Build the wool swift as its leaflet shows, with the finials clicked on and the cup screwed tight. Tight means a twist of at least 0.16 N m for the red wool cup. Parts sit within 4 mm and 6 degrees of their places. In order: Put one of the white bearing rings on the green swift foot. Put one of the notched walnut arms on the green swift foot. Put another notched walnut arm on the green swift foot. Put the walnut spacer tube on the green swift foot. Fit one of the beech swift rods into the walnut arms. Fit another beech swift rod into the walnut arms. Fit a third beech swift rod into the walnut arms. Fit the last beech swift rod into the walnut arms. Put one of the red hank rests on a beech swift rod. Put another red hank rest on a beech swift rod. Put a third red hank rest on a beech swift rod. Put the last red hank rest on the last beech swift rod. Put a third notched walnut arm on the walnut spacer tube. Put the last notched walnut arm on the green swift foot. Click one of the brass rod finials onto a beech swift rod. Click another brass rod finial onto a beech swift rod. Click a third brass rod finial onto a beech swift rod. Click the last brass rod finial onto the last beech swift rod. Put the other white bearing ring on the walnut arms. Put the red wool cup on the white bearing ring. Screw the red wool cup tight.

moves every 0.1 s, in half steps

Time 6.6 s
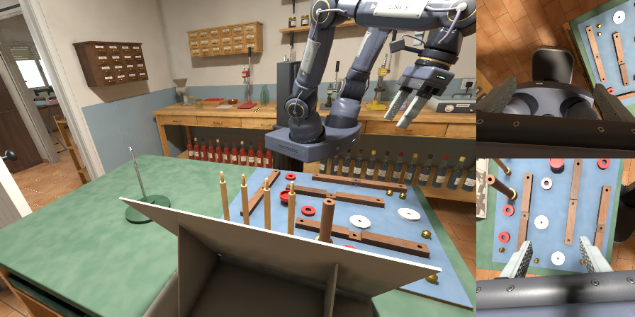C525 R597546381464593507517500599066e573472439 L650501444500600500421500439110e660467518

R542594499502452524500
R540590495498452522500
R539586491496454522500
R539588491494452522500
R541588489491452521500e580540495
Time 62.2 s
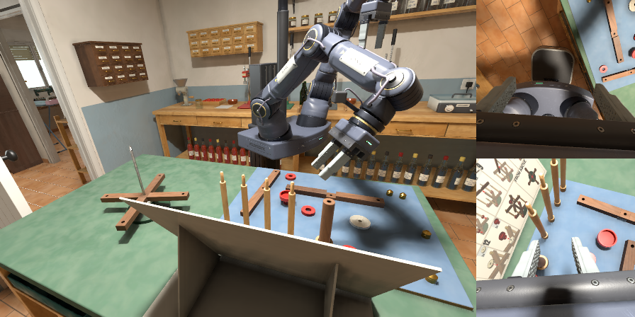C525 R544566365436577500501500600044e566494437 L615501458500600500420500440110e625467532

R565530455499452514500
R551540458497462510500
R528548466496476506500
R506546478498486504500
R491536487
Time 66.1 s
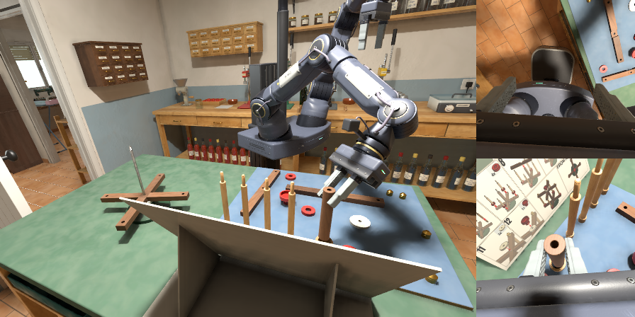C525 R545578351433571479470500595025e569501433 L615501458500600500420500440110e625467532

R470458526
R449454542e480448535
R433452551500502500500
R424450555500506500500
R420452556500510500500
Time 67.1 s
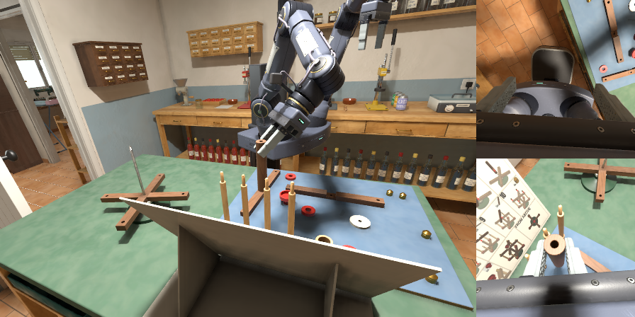C525 R507553375431571487482500598025e547475452 L615501458500600500420500440110e625467532

R411458544500512500500
R411458544500512502500
R411458542500514502500
R411462540500514500500
R412466536500512500500
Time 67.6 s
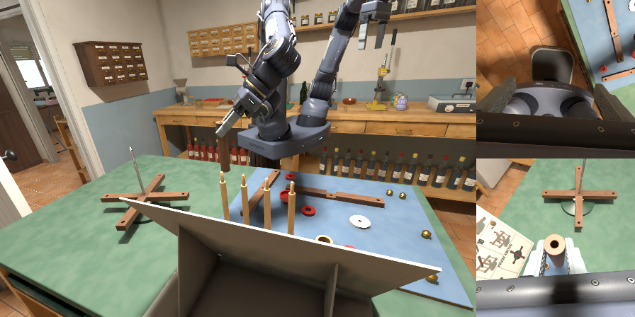C525 R483543386430571496494500600025e532469460 L615501458500600500420500440110e625467532

R404464539500514502500
R406466539500514502500
R404464535500512500500
R404464533500512500500
R406468529500512502500
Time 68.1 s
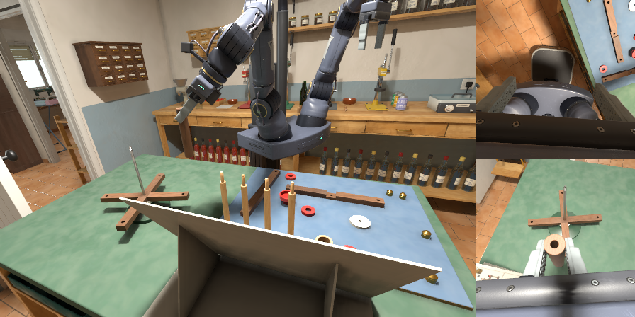C525 R459535395430571504505500600025e520468464 L615501458500600500420500440110e625467532

R406470527500512502500
R405468525500512500500
R405466525498512500500
R405470523498512502500
R405472521500510502500
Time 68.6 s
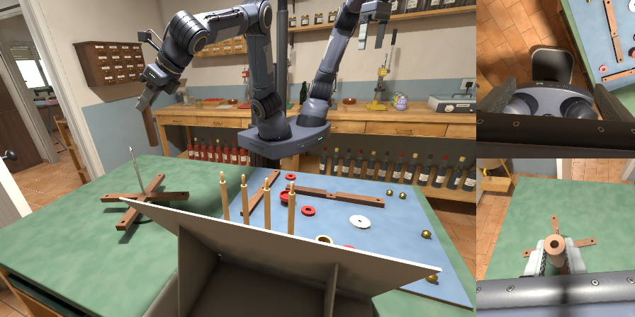C525 R430526402431571513519500598025e518471456 L615501458500600500420500440110e625467532

R411480518500506500500
R425490517498504500500
R447502514
R468510508
R488506503
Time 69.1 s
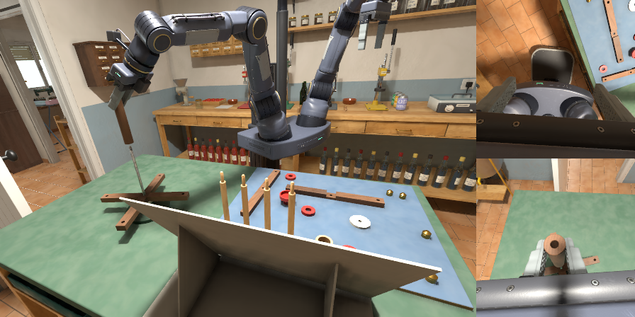C525 R412525405431571516522500597025e512477447 L615501458500600500420500440110e625467532

R498500504
R500498504
hold
R500498504
R500502506
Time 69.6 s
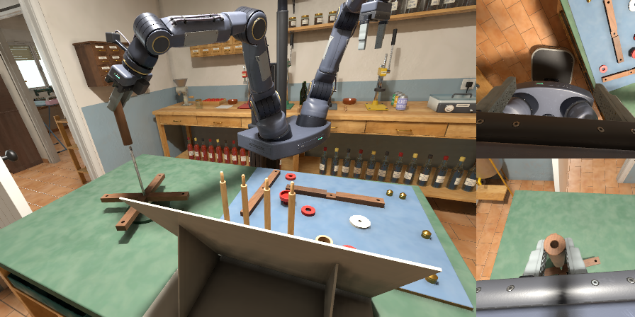C525 R412526405431571516522500598025e512478447 L615501458500600500420500440110e625467532

R501504508
R501506508
R500508506
R500508504
R500508504
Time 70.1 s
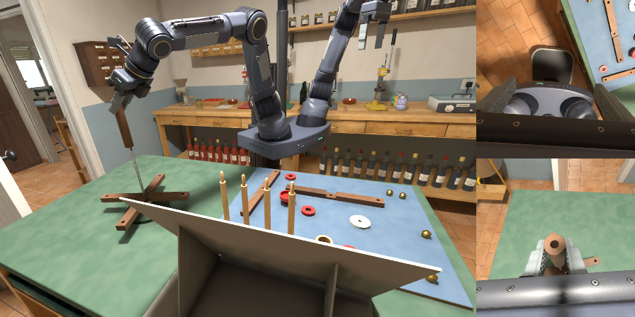C525 R412528406431571516522500598025e512477447 L615501458500600500420500440110e625467532

R500508504
R500508504500500502500
R500508504
R500508504
R500508504
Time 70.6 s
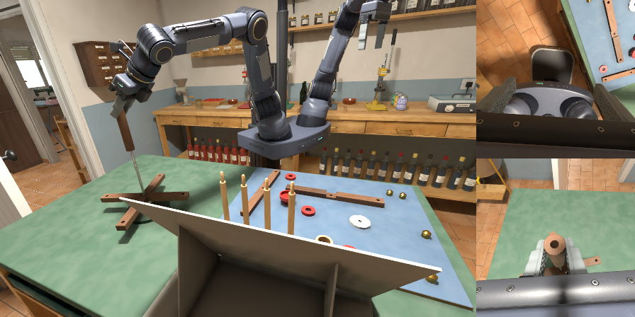C525 R412531406431570516522500598025e512478447 L615501458500600500420500440110e625467532

R500506504
R500504504
R500500504
hold
R500498504502500500500
hold
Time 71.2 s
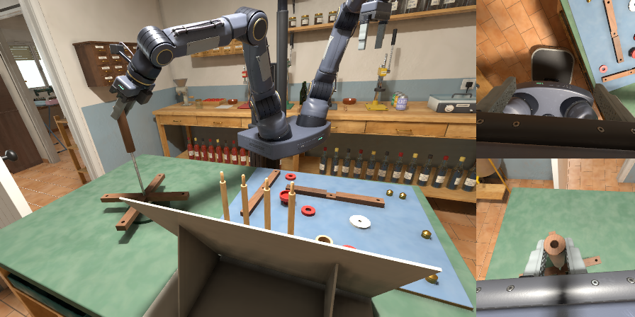C525 R412532406431571516522500598025e512478446 L615501458500600500420500440110e625467532

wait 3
R500498506
hold
hold
R500498506
hold
hold
R500514506
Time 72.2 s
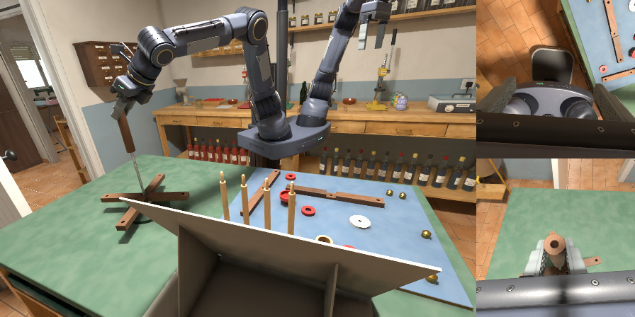C525 R412532406431571516522500598025e512478447 L615501458500600500420500440110e625467532

R500532506e507510481
R500548504
R502560504
R500572506
R501582508
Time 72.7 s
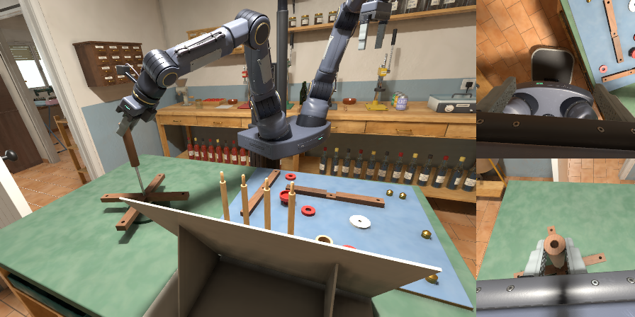C525 R412547406431571516522500598025e513481441 L615501458500600500420500440110e625467532

R501584508
R501584508
R499576508
R499564508
R499546508
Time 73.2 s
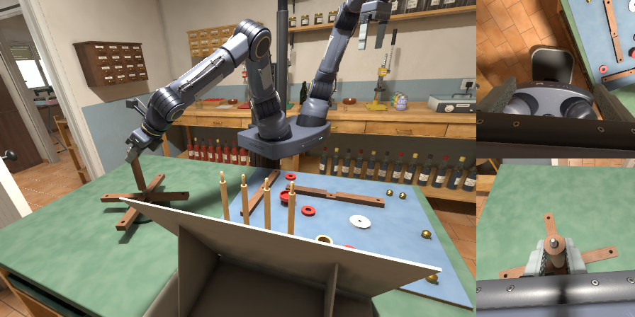C525 R412568406431570516522500598025e513489432 L615501458500600500420500439110e625467532

R499532508500502500515
R499516508
hold
hold
hold
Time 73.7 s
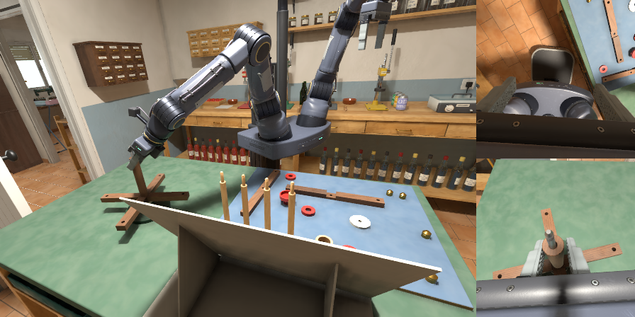C525 R412572407431570517523499597037e512492430 L615501458500600500420500440110e625467532

hold
hold
R502498500
hold
hold
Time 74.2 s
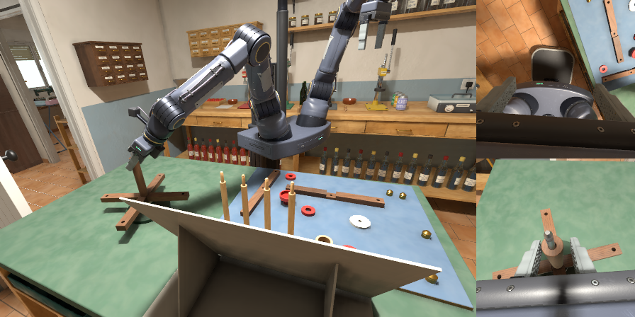C525 R412572406431570516523499597040e512492430 L615501458500600500420500440110e625467532

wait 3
R500498502
hold
hold
R514486499
R528470496e525484510
R545458491e535476516
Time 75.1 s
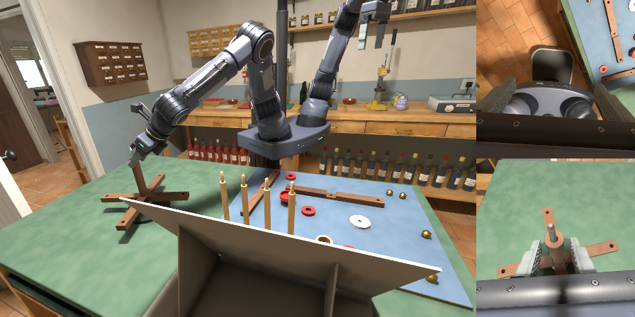C525 R416568405431570516522499597040e515490431 L615501458500600500420500440110e625467532

R561454486500498500500e542468523
R575452479e546466527
R582458474500496500496e548470527
R590464472500496500500e550474527
R596470471500496500500e550480525
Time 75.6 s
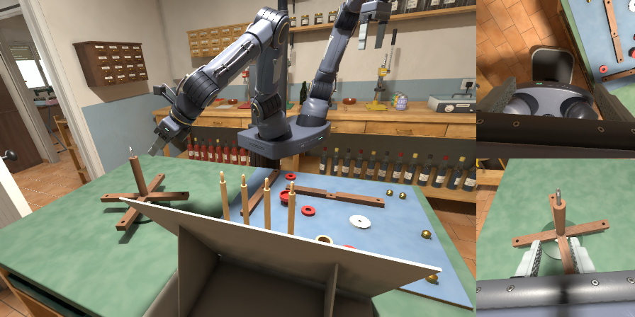C525 R438557398430570514519500598039e528481439 L615501458500600500420501440110e625467532

R594478469500496500506e548486521
R596480465500494500500e545490517
R594482465500494500500e543496513
R598484463500494500500e543500509
R598488463500494500500e542504505
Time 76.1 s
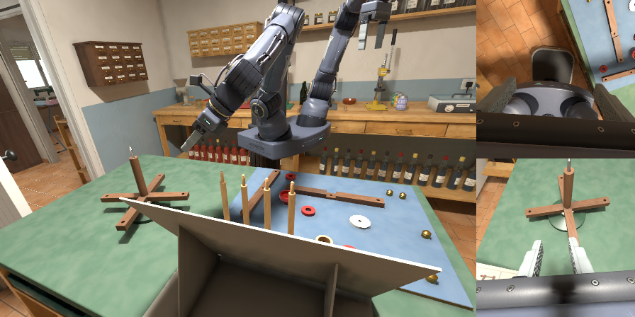C525 R465553387429570509513500599036e540479444 L615501458500600500420501440110e625467532

R594492465e540508501
R598496463502494500500e542512497
R600498461500494500500e544516493
R600500463500494498500e542518493
R596502465500494498500
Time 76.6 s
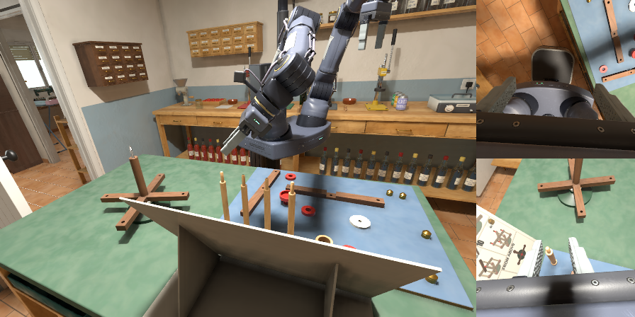C525 R492552376429571506508500600036e552482444 L615501458500600500420500440110e625467532

R598504465500494500500
R596508467500494500500
R594514465500494500500
R594518463500496500500
R588524466500496500500
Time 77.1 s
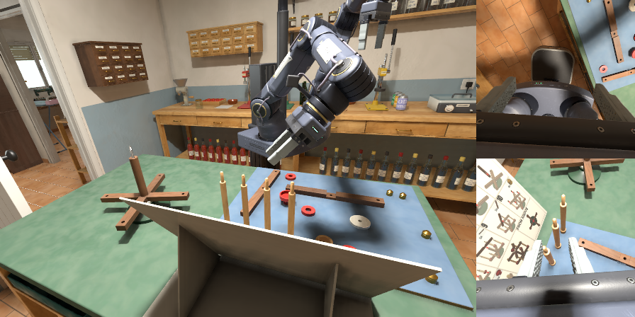C525 R518556365429570502503499600036e562490440 L616501458500600500420500440110e625467532

R586530466
R580542466e538562469
R570552469
R544556475
R519554483
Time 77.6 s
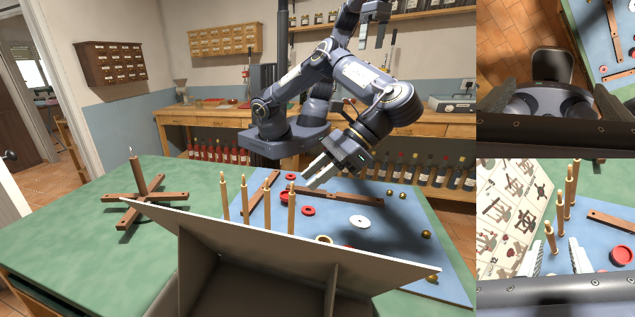C525 R536569357429570502502499600036e570505432 L616501458500600500420500439110e625467532

R495544490
R486530497
R488514501
hold
hold
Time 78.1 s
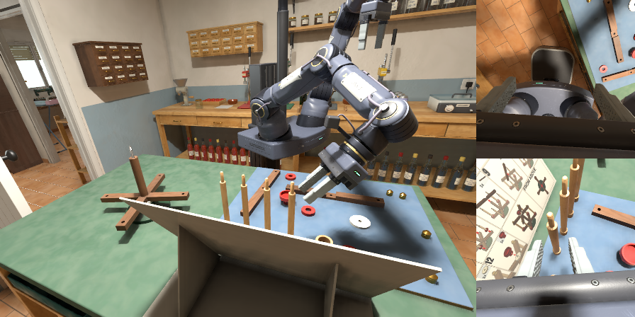C525 R534575355429570502502499600036e570509429 L615501458500600500420500440110e625467532

R482506499
R464514496
R458516499
R464514502
R480508503
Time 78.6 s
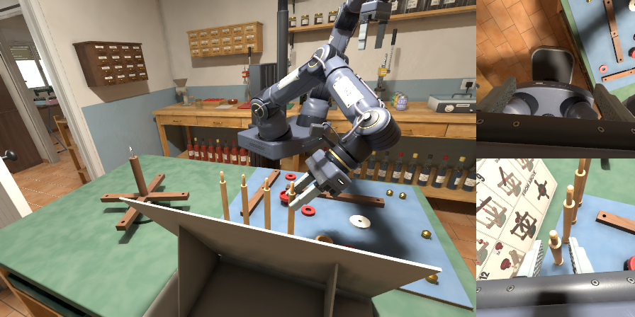C525 R526579355429570502502499600036e568509427 L615501458500600500420500440110e625467532

hold
hold
R500496502498500498464
hold
R498498502500500500500
hold
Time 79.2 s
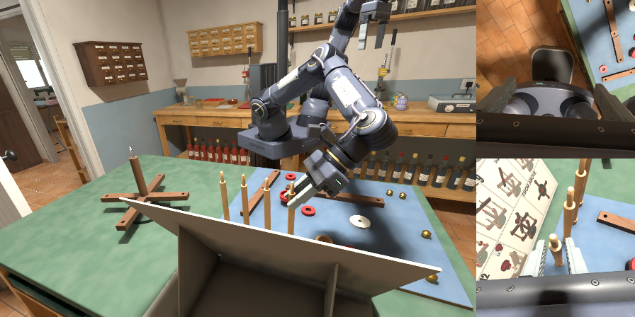C525 R525579355429571501502500600019e567509427 L615501458500600500420500440110e625467532

hold
hold
hold
hold
R500480504
R498462504
